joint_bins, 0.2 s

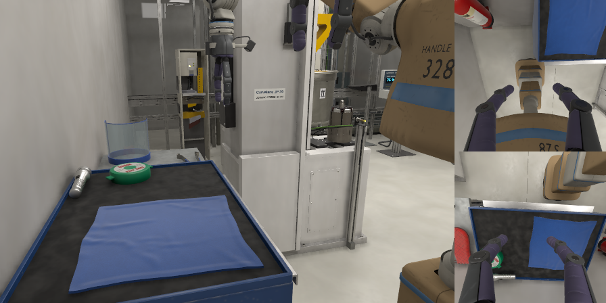R joints -29 137 25 99 -69 37 37, 366 -445 269, 0 0 -100, -1 100 0, 70, tips 0 -49 151, 0 38 152. L joints 151 -19 -126 68 -53 74 -85, 348 -11 387, -1 0 -100, 1 -100 0, 69, tips 0 49 151, 0 -37 152. Torso joints 672. Camera 556 364 355, -23 -93 -27, -97 24 -1

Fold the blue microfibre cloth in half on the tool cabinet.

128 128 128 128 128 128 128 194 128 107 124 128 160 126 128 128 128 129 128 128 128 194 128 149 125 128 96 126 128
